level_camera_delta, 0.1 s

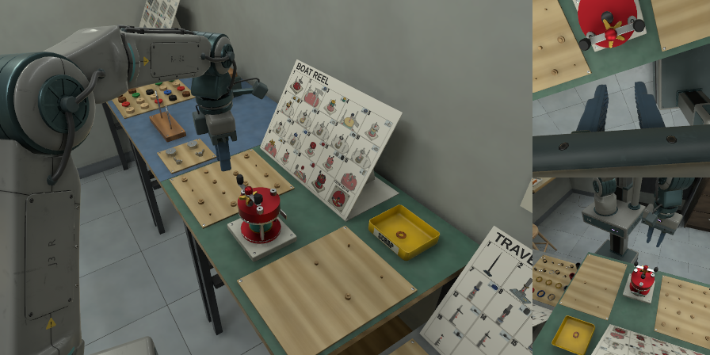R -114 478 690, 0 100 0, 29 0 -96, 29. Camera 731, -3 61 79, 100 5 0

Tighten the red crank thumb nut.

R491487494499473501500
